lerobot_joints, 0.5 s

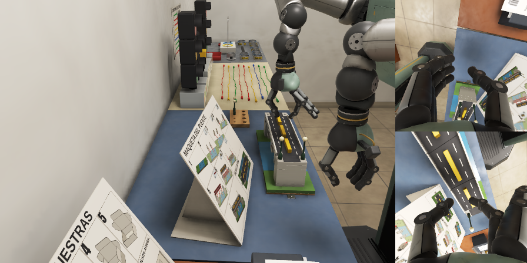R joints 111 12 -108 109 -69 17 36, 432 6 210, -5 3 -100, -88 48 5, 29, tips 0 -24 145, 23 100 131, 0 23 146, -23 103 129. L joints 130 72 -131 123 -84 10 -43, 391 391 202, -6 0 -100, 100 0 -6, 25, tips 0 22 145, 23 -21 147, 0 -21 147, -23 -21 147. Torso joints 721. Base. Camera 735 1024 636, -1 -90 -43, -100 3 -3
{"right_j1.pos": 110.9, "right_j2.pos": 11.8, "right_j3.pos": -107.7, "right_j4.pos": 109.3, "right_j5.pos": -68.6, "right_j6.pos": 17.2, "right_j7.pos": 35.9, "right_grip.pos": 23, "right_thumb_x.pos": 0.0, "right_thumb_y.pos": -23.9, "right_thumb_z.pos": 145.1, "right_index_x.pos": 23.0, "right_index_y.pos": 100.4, "right_index_z.pos": 131.2, "right_middle_x.pos": 0.0, "right_middle_y.pos": 22.7, "right_middle_z.pos": 146.4, "right_ring_x.pos": -23.0, "right_ring_y.pos": 102.6, "right_ring_z.pos": 129.0, "left_j1.pos": 129.5, "left_j2.pos": 72.4, "left_j3.pos": -131.1, "left_j4.pos": 123.3, "left_j5.pos": -83.8, "left_j6.pos": 10.2, "left_j7.pos": -43.2, "left_grip.pos": 20, "left_thumb_x.pos": 0.0, "left_thumb_y.pos": 22.4, "left_thumb_z.pos": 144.5, "left_index_x.pos": 23.0, "left_index_y.pos": -21.1, "left_index_z.pos": 146.5, "left_middle_x.pos": 0.0, "left_middle_y.pos": -20.7, "left_middle_z.pos": 147.0, "left_ring_x.pos": -23.0, "left_ring_y.pos": -20.8, "left_ring_z.pos": 146.8, "t1.pos": 720.8, "forward.pos": 0.0, "left.pos": 0.0, "turn_left.pos": 0.0}

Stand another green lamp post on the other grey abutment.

{"right_j1.pos": 113.1, "right_j2.pos": 23.4, "right_j3.pos": -112.6, "right_j4.pos": 114.5, "right_j5.pos": -68.2, "right_j6.pos": 15.8, "right_j7.pos": 23.7, "right_grip.pos": 23, "right_thumb_x.pos": 0.0, "right_thumb_y.pos": -24.0, "right_thumb_z.pos": 145.0, "right_index_x.pos": 23.0, "right_index_y.pos": 103.9, "right_index_z.pos": 127.8, "right_middle_x.pos": 0.0, "right_middle_y.pos": 22.8, "right_middle_z.pos": 146.3, "right_ring_x.pos": -23.0, "right_ring_y.pos": 102.3, "right_ring_z.pos": 129.4, "left_j1.pos": 129.9, "left_j2.pos": 72.5, "left_j3.pos": -130.9, "left_j4.pos": 123.4, "left_j5.pos": -84.2, "left_j6.pos": 10.5, "left_j7.pos": -43.3, "left_grip.pos": 21, "left_thumb_x.pos": 0.0, "left_thumb_y.pos": 23.1, "left_thumb_z.pos": 144.6, "left_index_x.pos": 23.0, "left_index_y.pos": -21.1, "left_index_z.pos": 147.1, "left_middle_x.pos": 0.0, "left_middle_y.pos": -21.2, "left_middle_z.pos": 147.1, "left_ring_x.pos": -23.0, "left_ring_y.pos": -21.2, "left_ring_z.pos": 146.9, "t1.pos": 718.0, "forward.pos": -0.1, "left.pos": 0.1, "turn_left.pos": 0.0}
